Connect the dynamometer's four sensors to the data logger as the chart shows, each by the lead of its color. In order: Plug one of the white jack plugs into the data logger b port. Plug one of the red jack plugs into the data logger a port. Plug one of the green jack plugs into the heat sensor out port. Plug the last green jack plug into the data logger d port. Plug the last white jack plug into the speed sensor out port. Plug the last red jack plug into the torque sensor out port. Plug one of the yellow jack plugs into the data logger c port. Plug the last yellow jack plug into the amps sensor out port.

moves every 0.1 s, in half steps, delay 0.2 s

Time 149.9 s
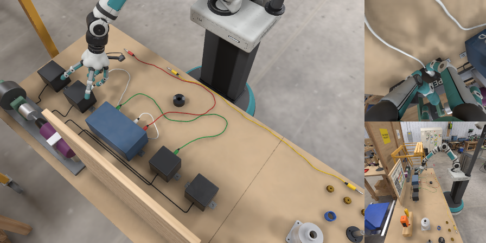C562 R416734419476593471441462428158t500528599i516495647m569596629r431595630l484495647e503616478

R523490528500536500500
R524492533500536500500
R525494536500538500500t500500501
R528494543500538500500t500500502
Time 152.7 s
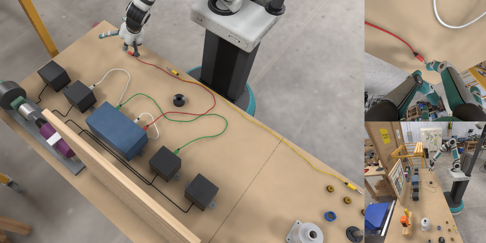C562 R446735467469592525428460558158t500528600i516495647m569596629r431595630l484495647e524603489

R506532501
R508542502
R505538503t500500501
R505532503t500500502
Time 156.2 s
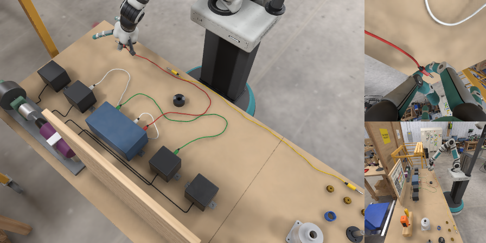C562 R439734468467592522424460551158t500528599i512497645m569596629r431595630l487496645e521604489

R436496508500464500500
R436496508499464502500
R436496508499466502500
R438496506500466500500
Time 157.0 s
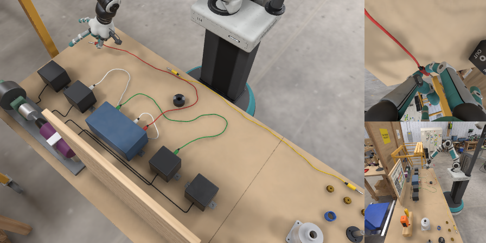C562 R411734470461592504408461507158t500528599i512497645m569596629r431595630l487496645e509609492

R438496506500464500500
R439496505500464500500
R442496502498464499500
R450498493497464501500
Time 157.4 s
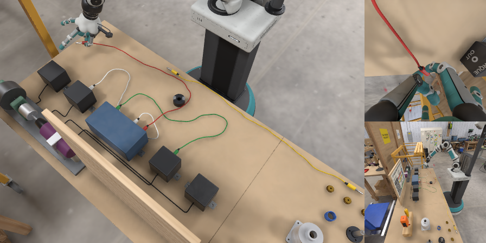C562 R397733470462592494409462482158t500528599i512497645m569596629r431595630l487496645e501613494

R462500486499464502500
R476500474502464501500
R490500463500464500500
R503502453500464500500
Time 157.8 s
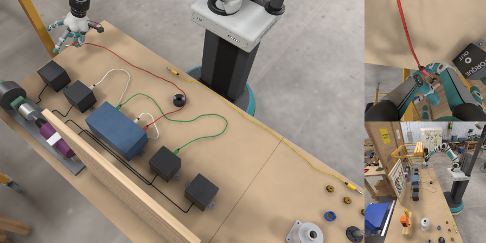C562 R387734468466593484417462459158t500528599i513497645m569596629r431595630l488495645e493619495

R512506446500464500500
R514510446500466500500
R513514452498470499500
R511514462498476499500
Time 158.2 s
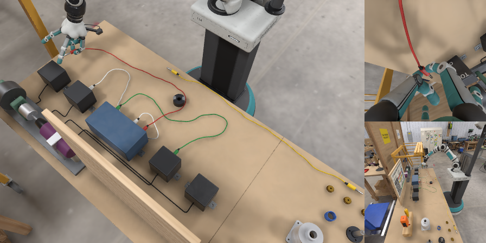C562 R388735457472593476430463439158t500528599i513497645m569596629r431595630l488495645e490622493

R508512475499482502500
R506506490499490502500
R504500498
hold
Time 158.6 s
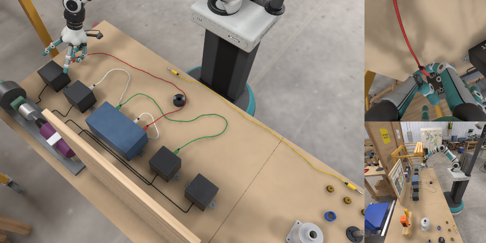C562 R390738450476593471441463428158t500528599i513497645m569596629r431595630l488495645e488625490

R502498501
R501498498
R497496489
R494494480
R493496477
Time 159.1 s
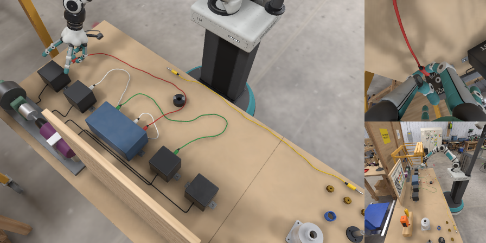C562 R390738449476593471442462428158t500528599i513497645m569596629r431595630l488495645e488625490

R494496480
R495498485
R492500490500500500500
R491502492
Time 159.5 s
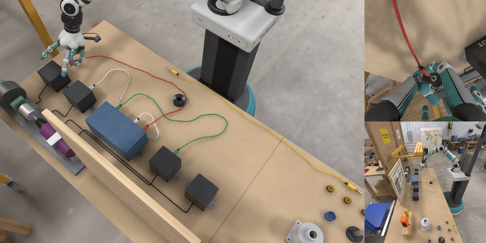C562 R388738445476593471442462428158t500528599i513497645m569596629r431595630l488495645e487627488

R493502493
R493498493
R491496495
R491496492
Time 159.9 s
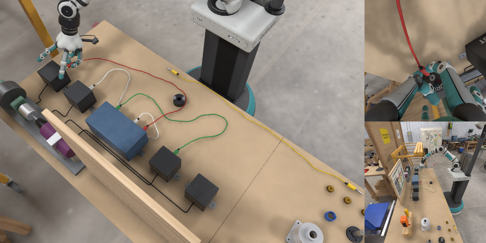C562 R386739443476593471441463428158t500528599i513497645m569596629r431595630l488495645e485629487

R491496492
R494498494
hold
R501498498
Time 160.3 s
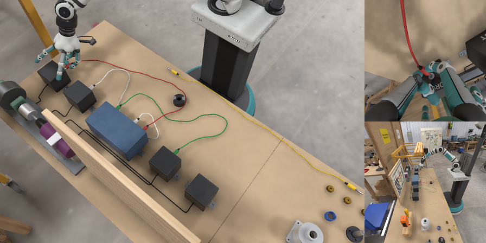C562 R383738441477593471441463428158t500528599i513495645m569596629r431595630l488494645e484631486

hold
Rt500500499i503499500l495498500
Ri504499500
Rt500500501i505498500l495498500
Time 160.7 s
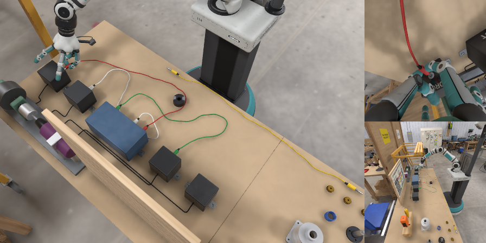C562 R383738441476593471441463428158t500528598i513494645m569596629r431595630l488494645e484631486

Rt500500502i503499500
Ri500501501l500501501
Rt500499498l501502501
Ri498502501l502503501
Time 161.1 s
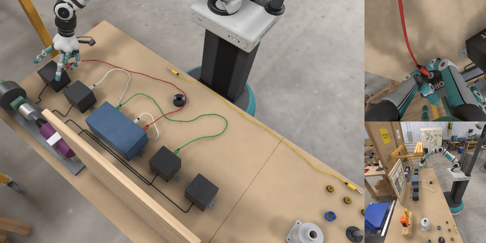C562 R383738441476593471441463428158t500528599i517493645m569596629r431595630l483492645e484631486

Rt500500499
hold
Rt500500501
Rt500500502
Rt500500501
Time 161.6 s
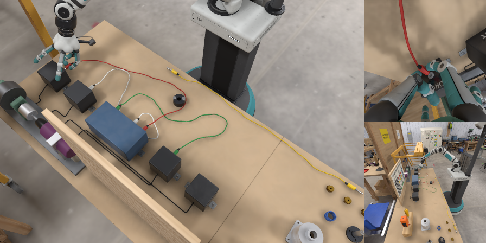C562 R383738441476593471441462428158t500528598i515495647m569596629r431595630l484495646e484631486

Rt500500498
R503498502t500500498
R510500511
R515500521t500500501
R518500525t500500502
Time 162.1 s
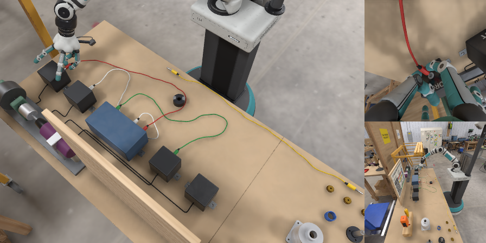C562 R383738441476593471442462428158t500528597i515495647m569596629r431595630l484495646e484631486

R519502523t500500502
R512502514
Rt500500498
R502498501t500500498
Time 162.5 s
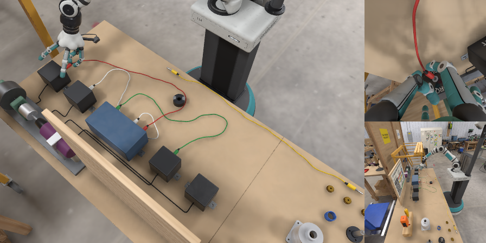C562 R387739446476593471441462428158t500527599i515495647m569596629r431595630l484495646e486628488

Rt500500499
Rt500500501i494502500l506502500
Ri492503497l508503498
Rt500500502i491503496l509503497
Ri489504494l510503495
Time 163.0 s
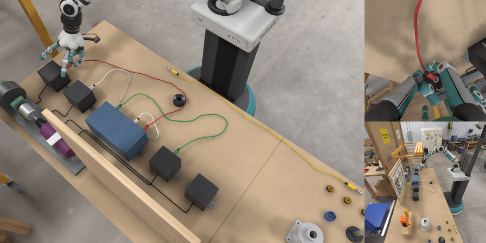C562 R387739446476593471441462428158t500528598i513495647m569596629r431595630l487496647e486628488

Rt500500498l511503493
Rt500500498i490504494l511503493
hold
Rt500500501l511502493
hold
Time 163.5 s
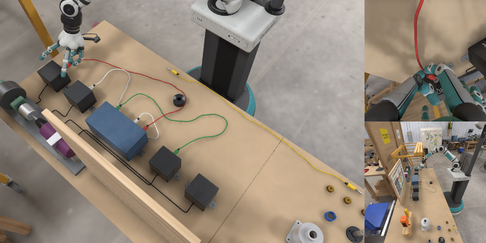C562 R387739446476593471441463428158t500528598i509498645m569596629r431595630l491498645e486628488

Rt500500502l511501493
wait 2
R496494495500498500500
R491492488
R489492484
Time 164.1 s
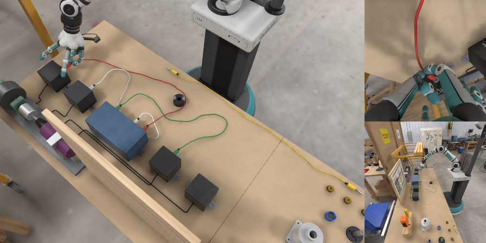C562 R387739446476593471441463428158t500528600i509498645m569596629r431595630l491499645e486628488

R487490483
R487490483
R485488482
R485488479t500500498l510510493
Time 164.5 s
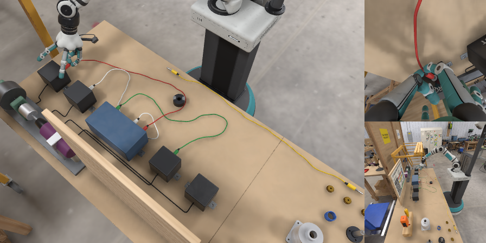C562 R385739444477593471442463427158t500528600i509494645m569596629r431595630l491494645e485630487

R485490479i489510493l510510493
R483492478i489512492l509511493
R484492476i489511492l511509492
R488492481t500500501
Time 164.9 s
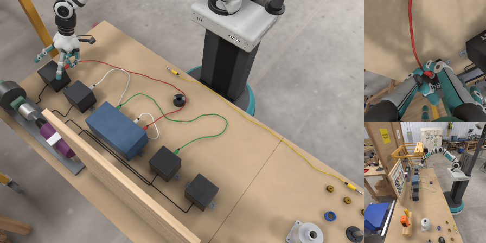C562 R383738441478593471442464427158t500528598i510489647m569596629r431595630l492490646e483632486

R493492489
R500494500
R506498506
R510500511
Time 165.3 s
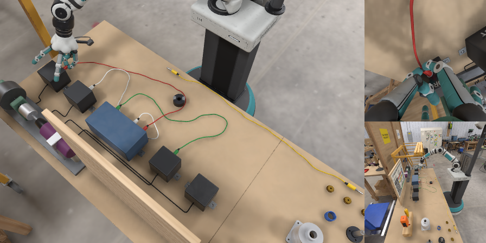C562 R382738440478593471442464427158t500528599i510489646m569596629r431595630l492489645e483633485

R512500515
R510498511
Ri489502493l511501493
Rt500500501l511499494
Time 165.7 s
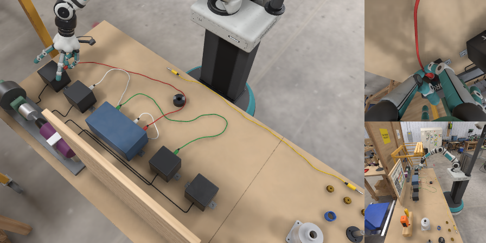C562 R384739442477593471442463428158t500528599i510498645m569596629r431595630l492498644e484631486

hold
Rt500500498i506498500l494498500
hold
Rt500500499
Rt500500501i505498501l494498501
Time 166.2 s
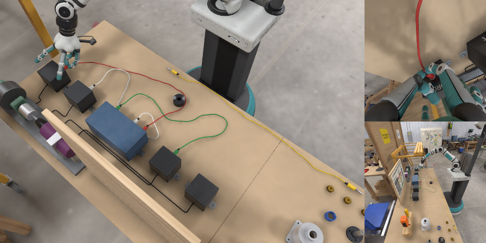C562 R384739442477593471442463428158t500528598i512498645m569596629r431595630l490498644e484631486

Rt500500502i502498501l496498502
Rt500500502i500499501l498499502
Rt500500501i499499501l500499502
Rt500500498
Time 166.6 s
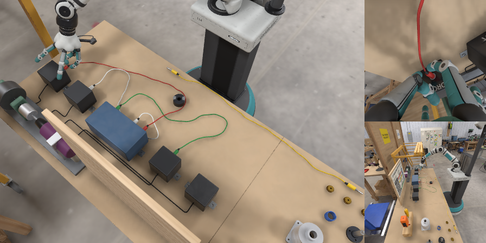C562 R384739442477593471442463428158t500528599i517496645m569596629r431595630l484496645e484631487

hold
Rt500500499
hold
Rt500500502
hold
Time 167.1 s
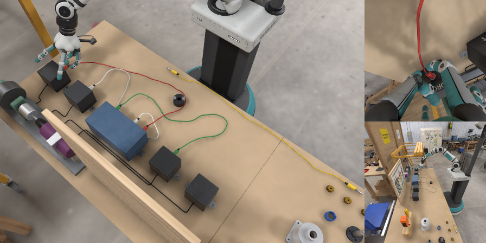C562 R384739442477593471442463428158t500528598i516495646m569596629r431595630l484495647e484631486

R503494502
R507478507t500500498
R514462516500502500500
R526460527500512500500t500500499
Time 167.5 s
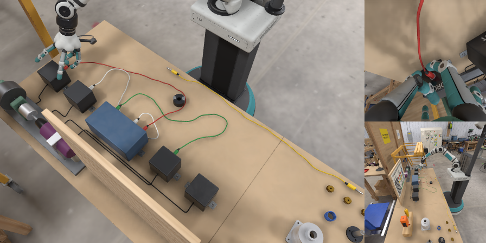C562 R384738443477593471442463428158t500528600i516495646m569596629r431595630l484495647e484630486

R539470536500524500500t500500501
R558480531500532500500t500500502
R579486520500536500500t500500502
R593492505502538501500
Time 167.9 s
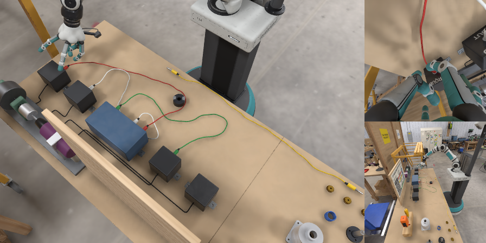C562 R390731449473593474434462435158t500528598i516495646m569596629r431595630l484495647e490623489

R599494495502536501500t500500498
R602498490500536500500
R602498490500538500500
R597498491500538500500t500500501
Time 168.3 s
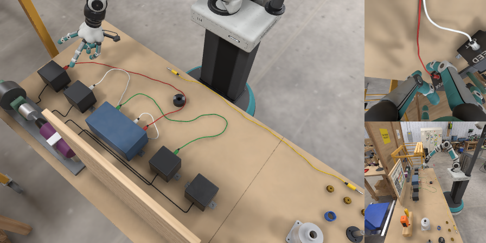C562 R410730449466592482419462455158t500528599i516495646m569596629r431595630l484495647e505611490

R594498492500536500500
R591500492501536498500t500500502
R591500492501536498500
R594500492500538500500t500499498
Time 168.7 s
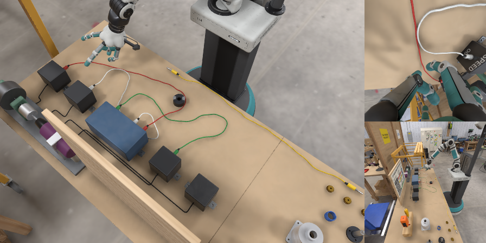C562 R430730447462592492410461479158t500528599i516495646m569596629r431595630l484495647e519604489

R599500492500538500500
R600500490498538499500t500500499
R600498490498540499500
R599498492500540500500t500500501
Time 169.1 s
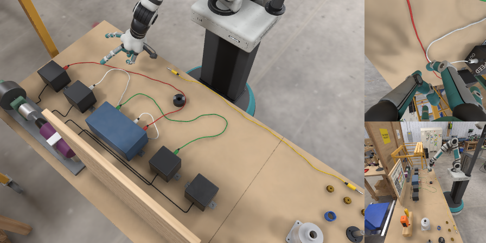C562 R451730445461592503408461503158t500527598i516495646m569596629r431595630l484495647e530601490

R597498494500538500500t500500502
R597502491498538499500t500500501
R596508488498540499500t500500498
R593514489501538498500t500500498
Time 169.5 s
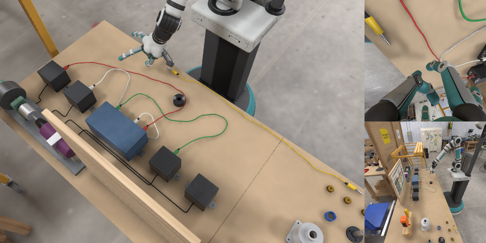C562 R474730443462592514414460532158t500528600i516495646m569596629r431595630l484495647e539599491

R588518490501536498500
R572518493499530497500t500500501
R554516496499524497500t500500502
R532510501499516497500t500500502
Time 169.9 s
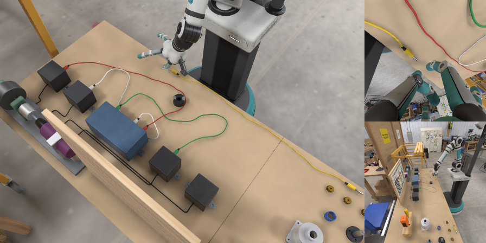C562 R491733441466591523424459551158t500528598i516495646m569596629r431595630l484495647e542599488

hold
R501500503t500500498
hold
Rt500500499
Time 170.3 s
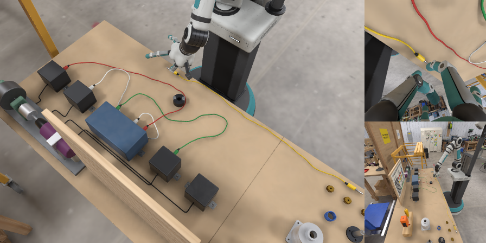C562 R497735441469592526429460558158t500528600i516495646m569596629r431595630l484495647e542600485

hold
Rt500500501
R496500502t500500502
hold
Rt500500499
hold
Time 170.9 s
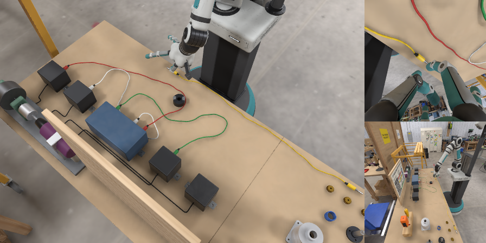C562 R497735440469592526429460558158t500528599i516495646m569596629r431595630l484495647e542600485

hold
R504518505500494500500
R506538506500488500500t500500501
R504544505t500500502
R502536504497496501500t500500501
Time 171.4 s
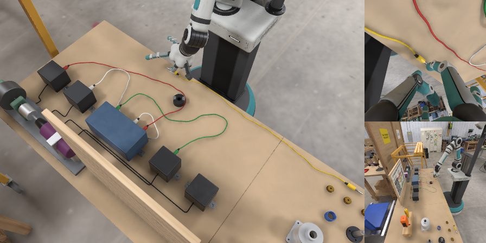C562 R497737441469592525427460556158t500528598i516495646m569596629r431595630l484495647e542600484

R502530504t500500498
R502526504500498500500
R501516503t500500499
hold
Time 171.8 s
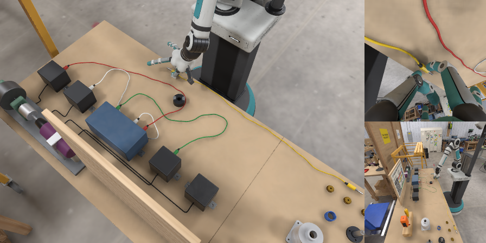C562 R498745441468592523426460554158t500528598i516495646m569596629r431595630l484495647e539602478

Rt500500501i500498501l500498501
Rt500500502i500497502l500497502
Ri494499499l506499499
R498502503t500500499i489502494l511502494
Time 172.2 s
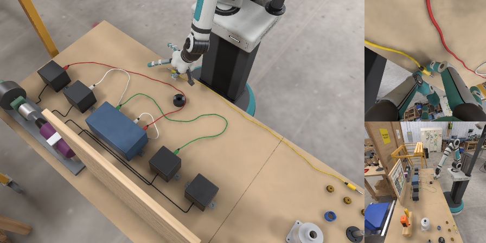C562 R498746441467592523425460553158t500528598i515496646m569596629r431595630l485496646e539603476

hold
Ri493501496l507501496
Rl507499496
Rt500500502l507499497
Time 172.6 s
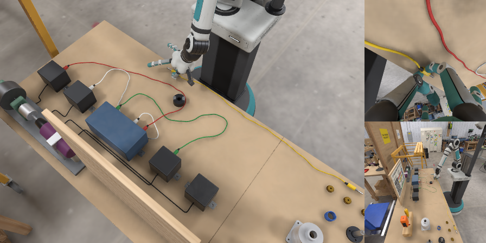C562 R498747441468592523425460553158t500528598i512497645m569596629r431595630l488497645e539603476

hold
Ri494500497
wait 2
R496482502
R495466501
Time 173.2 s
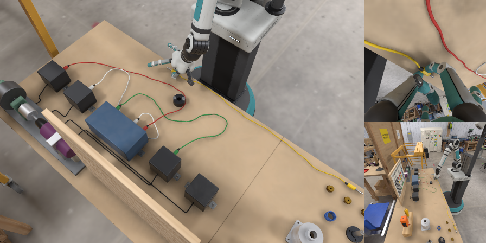C562 R498747441468592523425460553158t500528600i512497645m569596629r431595630l487497645e539603476

R490454496
R485452493
R484458492
R483470494
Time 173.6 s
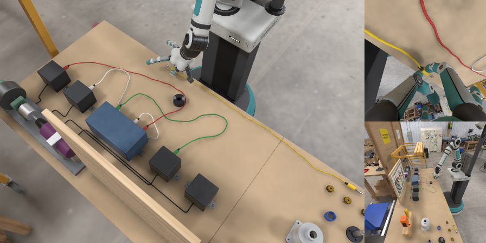C562 R497741440467592523425460553158t500528600i512497645m569596629r431595630l487496646e540601481

R489484495
hold
hold
hold
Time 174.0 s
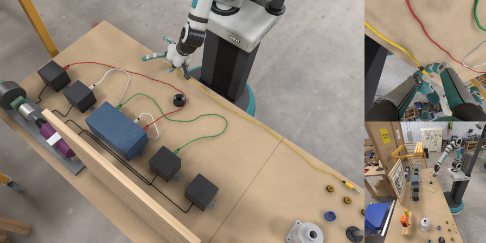C562 R494734439468592523425460553158t500528600i512497645m569596629r431595630l487496646e541600485

R488498497500492500500
R477498488500482500500
R465498481498474499500
R456498476498468499500
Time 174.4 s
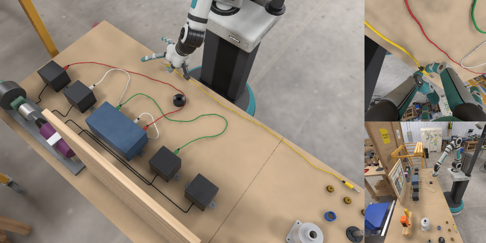C562 R491734437466592521422460548158t500528600i512497645m569596629r431595630l487496646e541600484

R450498474500464500500
R449498471500462500500
R449496471500462500500
R451494473500462500500
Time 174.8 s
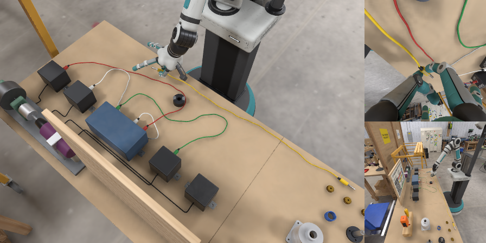C562 R483734432463592514413461530158t500528600i512497645m569596629r431595630l487496646e539601483

R451496473498462499500
R449496471498464499500
R448496473499464502500
R448496473499462502500
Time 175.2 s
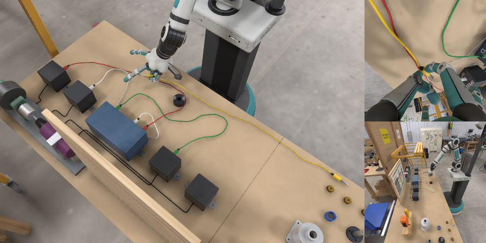C562 R471734424462592502408462501158t500528600i512497645m569596629r431595630l488496646e534602481

R450496470498462499500
R457498467498464499500
R465498465500464500500
R474500463500462500500
